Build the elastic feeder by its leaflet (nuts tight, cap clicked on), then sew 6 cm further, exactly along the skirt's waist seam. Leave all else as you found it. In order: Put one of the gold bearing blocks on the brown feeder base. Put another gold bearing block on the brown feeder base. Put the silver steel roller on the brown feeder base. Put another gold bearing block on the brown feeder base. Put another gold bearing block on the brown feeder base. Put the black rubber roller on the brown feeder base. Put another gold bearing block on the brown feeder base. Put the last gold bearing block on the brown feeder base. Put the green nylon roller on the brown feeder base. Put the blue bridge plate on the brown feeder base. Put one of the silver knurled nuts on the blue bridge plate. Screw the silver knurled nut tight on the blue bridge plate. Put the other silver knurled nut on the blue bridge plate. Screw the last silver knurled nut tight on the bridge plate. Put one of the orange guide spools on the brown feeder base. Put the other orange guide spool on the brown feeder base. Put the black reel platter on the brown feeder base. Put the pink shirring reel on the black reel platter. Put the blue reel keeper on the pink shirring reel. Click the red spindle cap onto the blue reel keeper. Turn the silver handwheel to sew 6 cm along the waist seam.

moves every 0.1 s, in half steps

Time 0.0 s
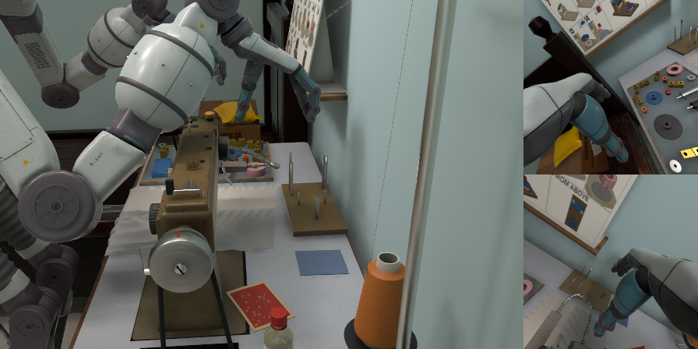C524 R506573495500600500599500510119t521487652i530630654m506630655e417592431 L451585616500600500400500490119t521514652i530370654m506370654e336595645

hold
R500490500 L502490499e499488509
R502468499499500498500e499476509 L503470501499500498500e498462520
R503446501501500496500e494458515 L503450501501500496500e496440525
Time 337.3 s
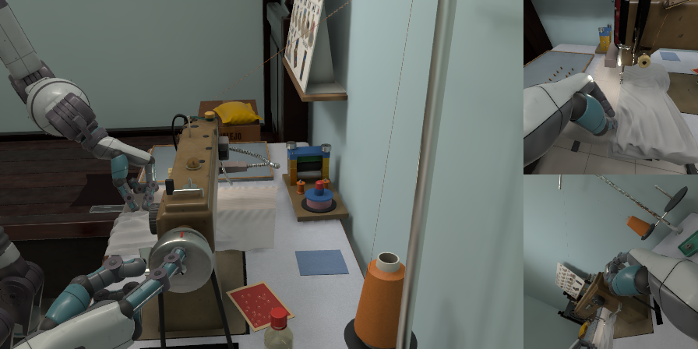C524 R452589382500493600600500500000t544596617i540641647m507550581e341590402 L428629503517587454412492453000t522455653i525431654m509445593e331586613

Ri500491504 L499512490i499495501
Ri500490504 L500512494i499494502
Ri500489504 Lt499501501
Ri500488505 Li498493502
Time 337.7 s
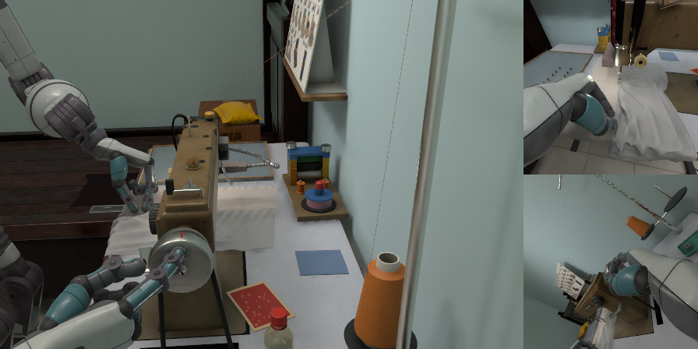C524 R452589382500493600600500500000t544596617i540641648m507550581e341590402 L428629502517587454412492453000t522455653i525431654m509445593e332586612

Ri500488505 L498512501
Ri500487505 Lt499502500i498492502
hold
R498498526i499486505 Li498492502
R472506524i499485505 L500512500
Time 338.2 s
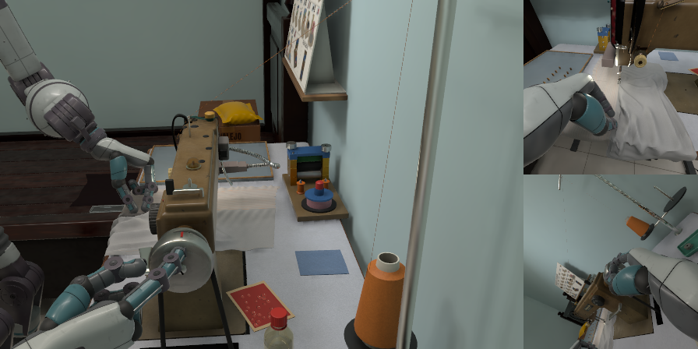C524 R452589382501493600600500499000t544596617i541640648m507550581e341590402 L428629502517587453412492453000t521456653i524430655m509445593e332586612

R448520521 Li498491502
R454548520i498482507 L500510500
R481570519 Li498490502
R525570523i494481507 L501510502
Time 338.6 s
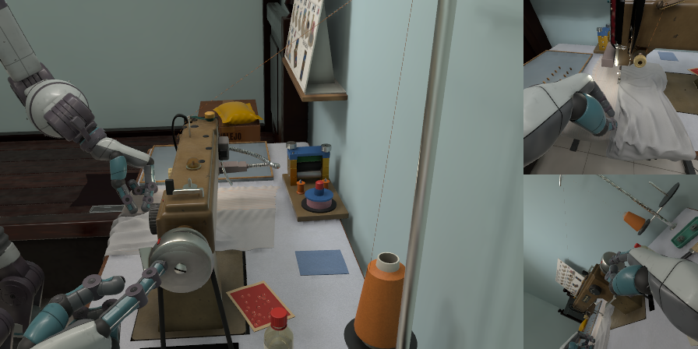C524 R445597382500493600600499500000t544596617i548643646m507550581e337591403 L428629502517587453412492453000t521456653i524429655m509445593e332587611

R562554528i490480507 L503510503t500499500
R580516531i489480506 Li498492501
R576476534i489483505 L505510503
R549438534i492485504
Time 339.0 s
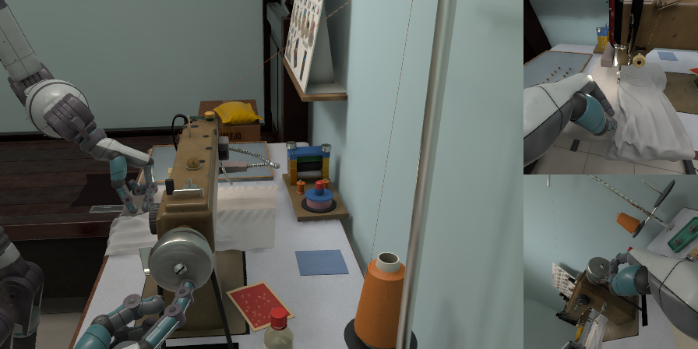C524 R458601381501491600600498499000t544596617i541628652m507550581e349588401 L428629501517587454412492453000t521455653i524428655m509445593e332587611

R514420535i493488503
R473424532i498490502
R439444531i502491503e461510504
R418486527i505487504 Li498492502
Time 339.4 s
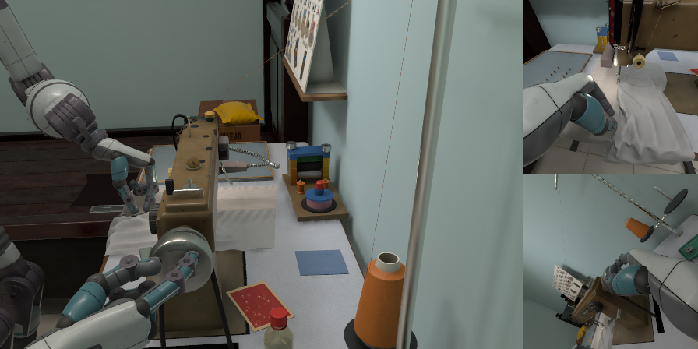C524 R455587382501494600600501499000t544596617i532639648m507550581e343590402 L429629501517587453412492453000t521455653i524428654m509445593e332587611

R419528523i505484506
R448564521i503481507
R484582522 L500510506i498493502
R529576524i495479508
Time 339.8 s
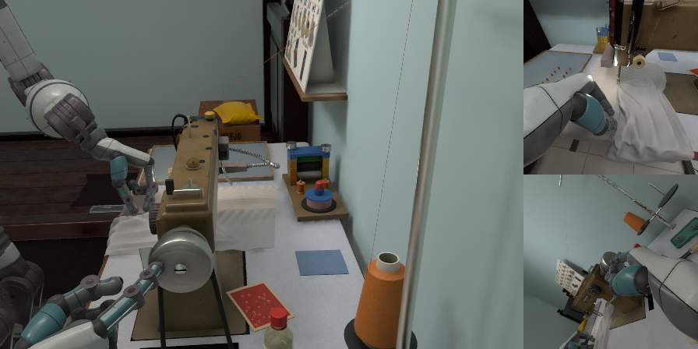C524 R444598382501493600600499499000t544596617i546641648m507550581e336592404 L428629501517587453412492453000t521455653i524427655m509445593e332587611

R564554527i494479507 Li499494502
R580512532i492483505 Li499495502
R579474535i492486504
R552440537i493489503 L501512504
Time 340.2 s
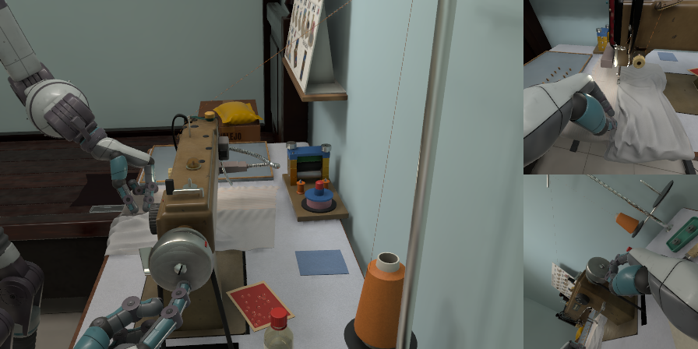C524 R458601381502491600600498498000t544596617i541625653m507550581e349588401 L428629501517587454412492453000t521455653i524428656m509445593e332587611

R516420537i494494501 Li499494501
R474426536i498496501
R440448528i499492502 L499512504i499493501
R424488525i501489504
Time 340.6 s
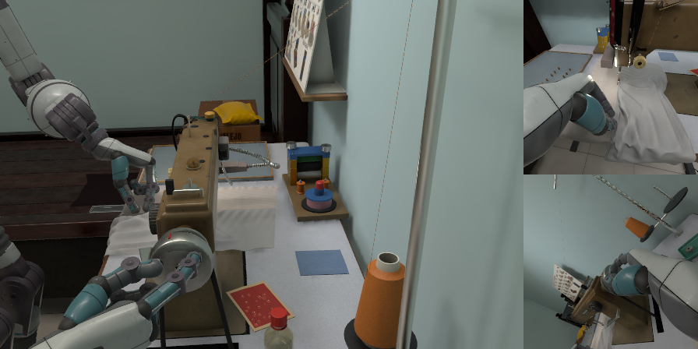C524 R455588382501494600600501499000t544596617i534641648m507550581e343590402 L429629502517587453412492453000t521455653i524430655m509445593e332587611

R425526521
R448564521i501482507 L499510503i498492501
R483582525i500478508 Li498492501
R525574525i497477508
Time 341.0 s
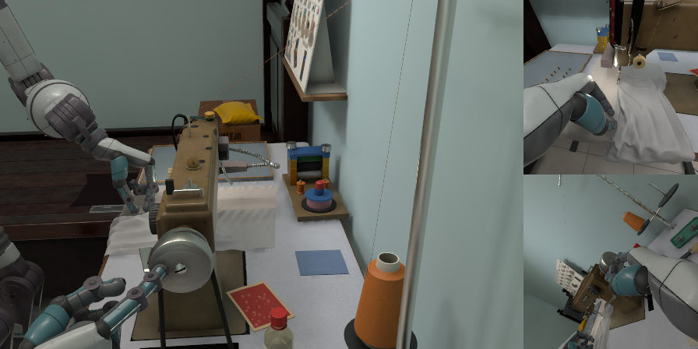C524 R445598382501493600600498499000t544596617i545643646m507550581e337592404 L429629501517587453412492453000t521455653i524428655m509445593e332587611

R557552527i494476508
R573510531i492479507
R575472534i492482505
R550438536i493487503
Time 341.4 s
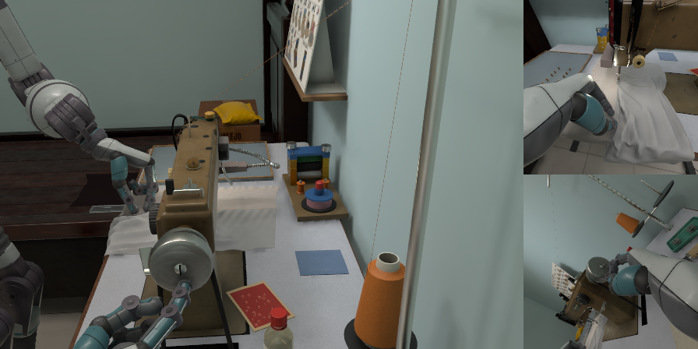C524 R458601381502491600600498498000t544596617i542626653m507550581e349588401 L429629501517587454412492453000t521455653i524427655m509445593e332587611

R516422537i493489502
R473426534 Li498495502
R439444531i499491502
R420484526i504490503 L499510504i498494502
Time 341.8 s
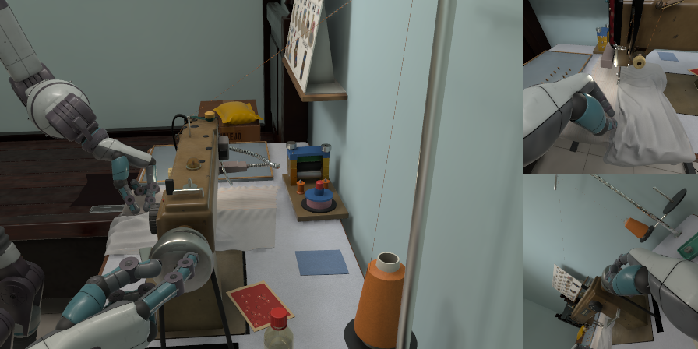C524 R455588382502494600600501498000t544596617i533638649m507550581e343590402 L429629501517587453412492453000t521455653i524430655m509445593e332587611

R421524522i505486505
R449562519i504483506 Li498492502
R485582520i501481507
R528576522i496480507 Li498492501
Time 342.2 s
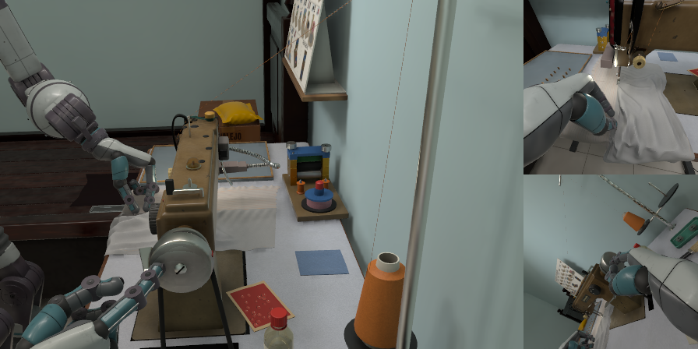C524 R445598382500493600600499500000t544596617i546641647m507550581e337592403 L429629501517587453412492453000t521455653i524429655m509445593e332587611

R561556526i494480507 L502512506
R578514531i491482506
R577476536i491485505
R552440537i492490503
